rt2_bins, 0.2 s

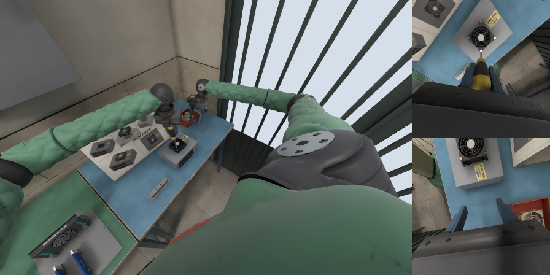R 680 -401 165, -11 41 -91, 96 28 1, 66. L 590 -205 263, 0 0 -100, -67 -75 0, 29. Base. Head -38 50. Camera 126 -55 773, 50 -39 -77, -62 -79 0

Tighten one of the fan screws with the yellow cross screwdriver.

0 128 128 128 128 128 128 102 128 129 128 128 128 207 255 128 128 128 128 128
